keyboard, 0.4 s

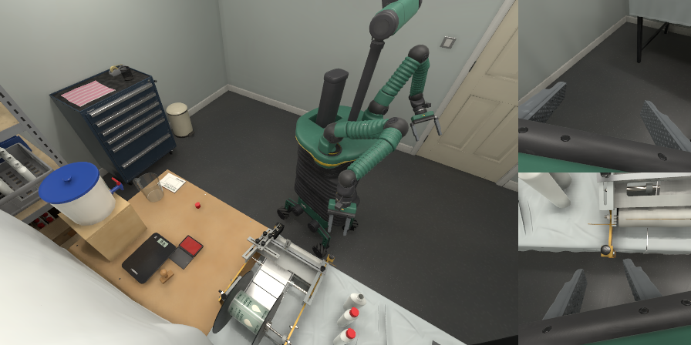R 342 985 539, -3 93 -38, -94 10 31, 55. L 1020 952 1153, 22 57 -79, -93 36 0, 110. Base. Camera 1326, -1 74 67, 100 1 0

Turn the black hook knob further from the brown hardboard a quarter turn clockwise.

R> d1 r4 w3 k1
